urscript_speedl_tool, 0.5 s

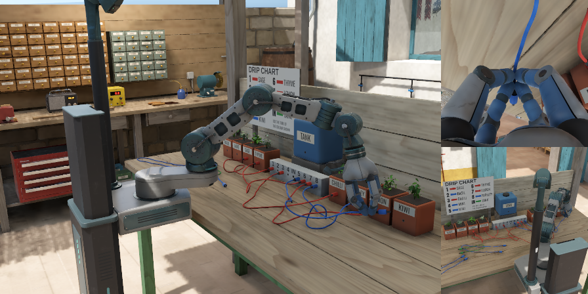R 429 526 1272, 20 96 -22, 93 -12 35, 7, tips 0 -13 159, 13 0 159, 0 13 160, -13 0 159. Base. Camera 1466, -1 24 97, 100 3 0

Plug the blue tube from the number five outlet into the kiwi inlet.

speedl(in_tool([-0.013, 0.022, 0.069, -0.01, -0.42, -1.35]), a=5)
rq_move(255)
set_thumb([0.000, 0.000, 0.000])
set_index([0.000, 0.000, 0.000])
set_middle([0.000, 0.000, 0.000])
set_ring([0.000, 0.000, 0.000])
set_base([0.000, 0.000, 0.000])
